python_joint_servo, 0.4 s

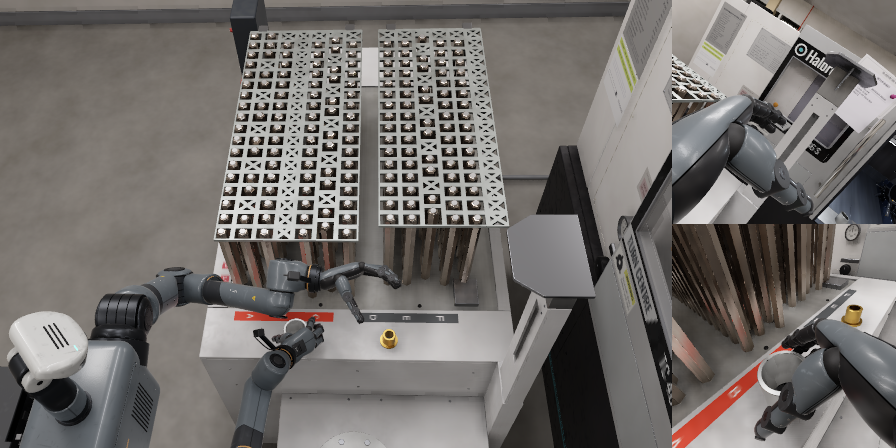R joints 60 -12 -100 57 9 -24 125, 380 396 322, -29 59 -75, 91 42 -1, 96, tips 17 -11 123, 29 104 124, 6 105 125, -18 105 121. L joints -2 43 2 127 14 -34 104, 604 301 683, 72 -66 -20, -69 -69 -20, 96, tips 17 10 123, 29 -103 124, 6 -104 125, -18 -104 121. Torso joints 811. Camera 596 -393 1944, -6 58 -81, 100 4 -5
right.servo_j([1.045, -0.211, -1.750, 0.999, 0.149, -0.410, 2.190])
right.gripper.move(0.096)
right.move_thumb(0.017, -0.011, 0.123)
right.move_index(0.029, 0.104, 0.124)
right.move_middle(0.006, 0.105, 0.125)
right.move_ring(-0.018, 0.105, 0.121)
left.servo_j([-0.036, 0.743, 0.042, 2.222, 0.247, -0.588, 1.820])
left.gripper.move(0.096)
left.move_thumb(0.017, 0.010, 0.123)
left.move_index(0.029, -0.103, 0.124)
left.move_middle(0.006, -0.104, 0.125)
left.move_ring(-0.018, -0.104, 0.121)
torso.move(0.811)

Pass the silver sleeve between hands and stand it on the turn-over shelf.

right.servo_j([1.045, -0.211, -1.749, 1.000, 0.149, -0.411, 2.190])
right.gripper.move(0.084)
right.move_thumb(0.017, -0.003, 0.124)
right.move_index(0.029, 0.097, 0.125)
right.move_middle(0.006, 0.098, 0.125)
right.move_ring(-0.018, 0.097, 0.121)
left.move_thumb(0.017, 0.011, 0.123)
left.move_ring(-0.018, -0.103, 0.121)
